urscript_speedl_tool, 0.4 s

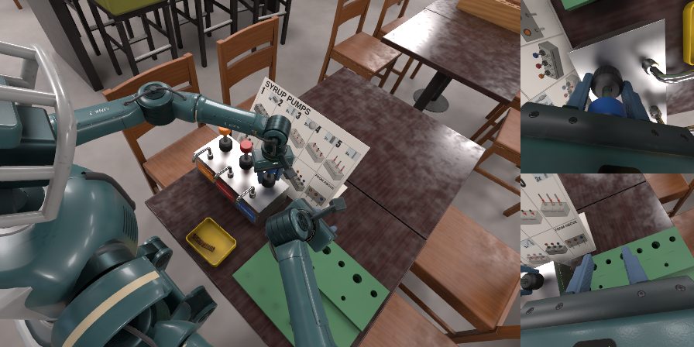R 202 609 287, 57 71 41, 58 0 -81, 44. L 79 707 475, 0 100 0, -97 0 -25, 45. Base. Camera 850, 6 82 57, 100 -7 0

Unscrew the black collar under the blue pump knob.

speedl(in_tool([0.000, 0.000, 0.000, 0.00, 0.00, 0.00]), a=5) # right
rq_move(153) # right
speedl(in_tool([0.001, 0.002, 0.002, 0.00, 0.00, -1.48]), a=5) # left
rq_move(119) # left
set_base([0.000, 0.000, 0.000])
